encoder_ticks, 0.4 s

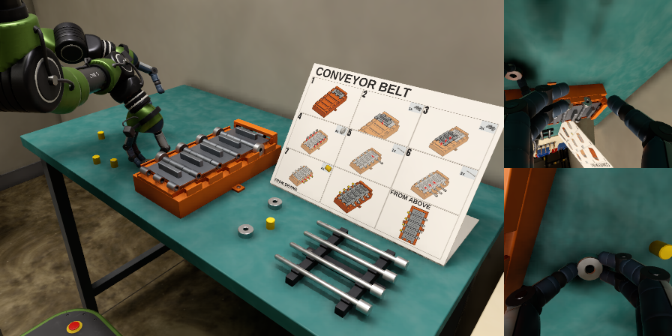R joints -36 -7 88 -37 -87 -80, 373 -82 861, -3 5 -100, -50 87 5, 23, tips 0 -20 145, 12 21 146, -12 20 146. L joints -26 -17 105 -26 -24 -117, 474 13 984, 39 -47 -79, 92 20 33, 45, tips 0 32 145, 12 -30 147, -12 -31 146. Torso joints 812. Base. Camera -155 -908 1379, 65 58 -50, 66 -75 0
1641,1970,3050,1630,1063,1136,23,0,-20,145,12,21,146,-12,20,146,1754,1855,3248,1750,1774,712,45,0,32,145,12,-30,147,-12,-31,146,812,0,0,2048

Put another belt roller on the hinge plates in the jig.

1665,1913,3243,1624,1014,1109,8,0,-7,140,12,11,143,-12,9,142,1753,1854,3248,1749,1774,713,46,0,32,145,12,-31,147,-12,-31,146,813,0,0,2048
